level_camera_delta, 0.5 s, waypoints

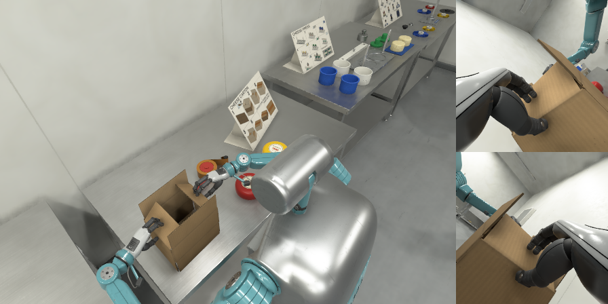R -144 959 738, -64 64 -42, -53 -77 -35, 45, tips 15 16 124, 22 76 125, 4 77 125. L -301 959 566, 36 64 68, -30 77 -56, 45, tips 14 -17 124, 21 -77 126, 4 -77 125. Base. Camera 1946, -3 70 72, 100 4 0

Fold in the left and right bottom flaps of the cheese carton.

R494510496524500463502t500500500i500506501 L504510507461500521503t501501500i501496500 B500500500
